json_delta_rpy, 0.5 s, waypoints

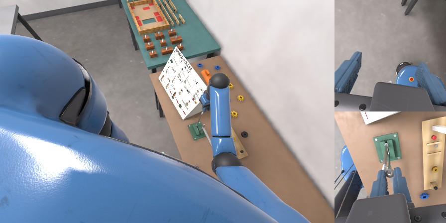R 511 44 1050, 0 -1 -100, 77 -64 0, 14. L 182 518 1055, 40 15 -91, 34 -94 0, 94. Base. Camera 84 33 1747, 39 23 -89, 51 -86 0

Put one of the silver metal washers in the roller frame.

{"right": {"position": {"x": -8.7, "y": 8.7, "z": -0.3}, "rotation": {"roll": 0.1, "pitch": 0.1, "yaw": 0.0}, "grip": 0.10}, "left": {"position": {"x": 0.2, "y": -0.2, "z": 0.1}}, "base": {"forward": 0.0, "left": -0.2, "turn_left": 0.0}}
